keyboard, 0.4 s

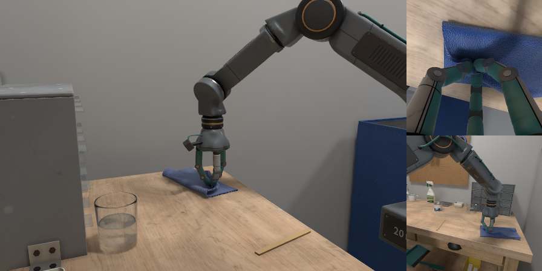R 23 311 912, 0 100 0, -25 0 97, 3, tips 0 -9 147, 10 2 148, -6 8 146. Camera 339, 0 20 98, 100 1 0

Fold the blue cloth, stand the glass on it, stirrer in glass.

> a5 r2 s4 z23
